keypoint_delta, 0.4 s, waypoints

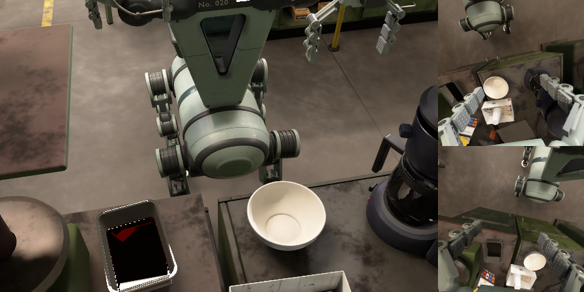R -166 473 761, 0 100 0, 98 0 19, 116. L 218 466 643, 0 100 0, 98 0 19, 116. Camera 784, 0 73 68, 100 0 0

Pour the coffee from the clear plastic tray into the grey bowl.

R498503498504503504504497499
